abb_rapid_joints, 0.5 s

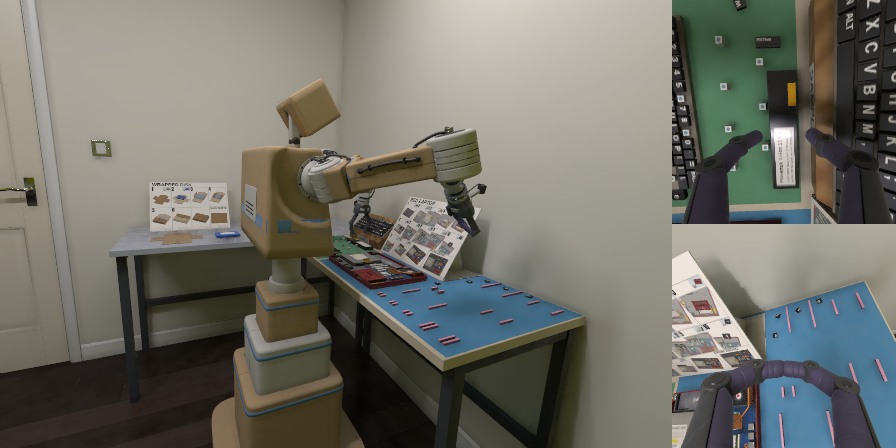R joints 118 62 -101 120 -65 -11 -108, 489 -321 212, 62 16 -77, -15 -93 -32, 0, tips 0 -6 129, 0 4 129. L joints 107 23 -123 64 -78 16 -52, 493 359 75, 0 18 -98, 100 -1 0, 50, tips 0 34 146, 0 -33 147. Torso joints 450. Base. Camera -288 -980 400, 43 88 -19, 90 -43 4
T_ROB_R: MoveAbsJ [117.9,62.5,-100.5,119.6,-65.5,-10.9,-107.8], vmax, fine, tool0;
T_ROB_R: g_MoveTo 0.0;
T_ROB_R: Set_thumb [0.0,-5.8,128.8];
T_ROB_R: Set_index [0.0,4.3,129.4];
T_ROB_L: MoveAbsJ [106.9,23.4,-123.3,63.9,-77.6,16.1,-52.2], vmax, fine, tool0;
T_ROB_L: g_MoveTo 49.7;
T_ROB_L: Set_thumb [0.0,33.5,146.2];
T_ROB_L: Set_index [0.0,-32.7,146.8];
Set_torso [450.1];
Set_base [0.0,0.0,0.0];

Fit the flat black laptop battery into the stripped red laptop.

T_ROB_R: MoveAbsJ [118.0,62.4,-100.5,119.6,-65.5,-10.9,-107.8], vmax, fine, tool0;
T_ROB_R: Set_thumb [0.0,9.9,117.1];
T_ROB_R: Set_index [0.0,-19.9,109.3];
T_ROB_L: MoveAbsJ [107.8,22.8,-126.1,65.7,-75.1,17.5,-49.8], vmax, fine, tool0;
T_ROB_L: g_MoveTo 50.0;
T_ROB_L: Set_thumb [0.0,33.6,146.2];
T_ROB_L: Set_index [0.0,-33.1,146.8];
Set_base [0.1,0.0,0.0];
